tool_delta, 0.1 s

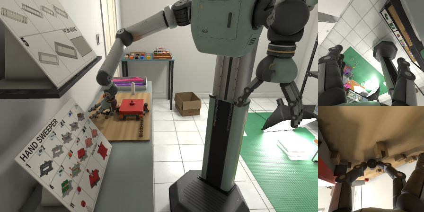R -318 569 1171, -26 82 51, -90 -1 -44, 22, tips 0 -18 145, 23 103 128, 0 21 147, -23 104 128. L 296 242 515, 0 100 0, -72 0 69, 126, tips 0 76 145, 23 -74 147, 0 -74 147, -23 -74 147. Base. Camera 1400, 0 41 91, 100 0 0

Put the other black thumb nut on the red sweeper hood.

R500500500500500500484t500504500i500500500m500497500r500500500 L500500500 B500500500
